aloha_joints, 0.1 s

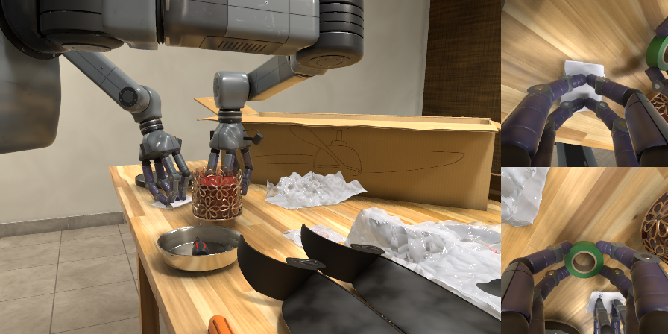R joints 86 57 -99 99 -94 79 48, 565 -210 40, -1 0 -100, -100 9 1, 35, tips 23 -27 175, 22 27 175, -22 31 175, -22 -32 175. L joints 116 21 -133 115 113 -32 153, 524 -60 19, -4 -34 -94, -16 -93 34, 0, tips 22 10 177, 22 -6 175, -22 -7 175, -22 9 177. Torso joints 541. Camera -379 -660 296, 91 38 -18, 39 -92 0
[2.023, 0.361, -2.326, 2.002, 1.966, -0.559, 2.666, 0.00, 0.022, 0.010, 0.177, 0.022, -0.006, 0.175, -0.022, -0.007, 0.175, -0.022, 0.009, 0.177, 1.506, 1.002, -1.725, 1.734, -1.642, 1.380, 0.830, 0.23, 0.023, -0.027, 0.175, 0.022, 0.027, 0.175, -0.022, 0.031, 0.175, -0.022, -0.032, 0.175, 0.541]

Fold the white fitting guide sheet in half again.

[2.021, 0.356, -2.330, 2.000, 1.962, -0.553, 2.671, 0.00, 0.022, 0.003, 0.176, 0.022, -0.003, 0.176, -0.022, -0.004, 0.176, -0.022, 0.002, 0.176, 1.505, 1.004, -1.725, 1.734, -1.640, 1.379, 0.827, 0.13, 0.022, -0.014, 0.171, 0.022, 0.007, 0.169, -0.022, 0.009, 0.169, -0.022, -0.010, 0.169, 0.541]
